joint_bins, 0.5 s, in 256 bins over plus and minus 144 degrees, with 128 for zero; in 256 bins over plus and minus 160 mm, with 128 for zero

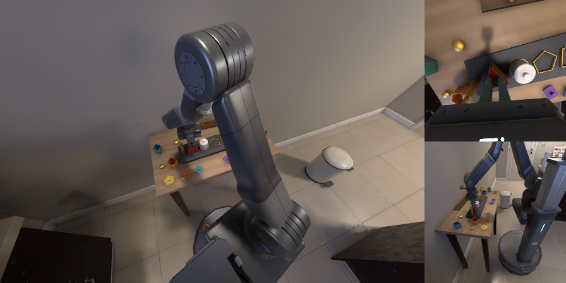R joints -99 44 89 0 47 33, 48 500 904, 0 1 -100, 91 -41 0, 12. Torso joints 485. Base. Head 54 52. Camera -128 63 1519, 36 50 -79, 81 -58 0

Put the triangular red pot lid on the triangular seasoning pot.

128 127 128 128 129 128 59 128 128 128 128 128 128
